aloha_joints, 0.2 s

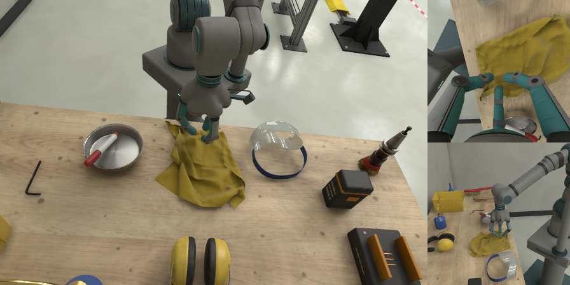R joints -62 -14 27 107 2 60 49, 273 343 68, -2 1 -100, 98 20 -2, 25, tips 0 -23 179, 20 11 178, -19 11 178. Camera 666 662 654, -52 -36 -78, -70 70 15
[-1.080, -0.237, 0.464, 1.864, 0.026, 1.049, 0.863, 0.14, 0.000, -0.023, 0.179, 0.020, 0.011, 0.178, -0.019, 0.011, 0.178]

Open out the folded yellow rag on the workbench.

[-1.084, -0.242, 0.469, 1.875, 0.029, 1.037, 0.844, 0.14, 0.000, -0.023, 0.179, 0.020, 0.012, 0.179, -0.019, 0.011, 0.179]
